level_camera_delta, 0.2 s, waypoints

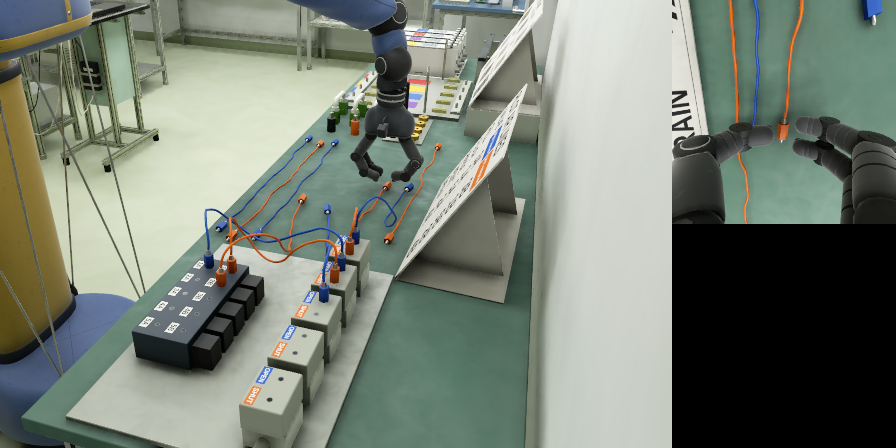R 127 588 1257, 0 100 0, -94 0 34, 22, tips 0 -23 158, 15 22 160, -15 22 160. Camera 622, 1 49 87, 100 -2 0

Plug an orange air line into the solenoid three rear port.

R501519499500504500498t500500500i500500500m500500500
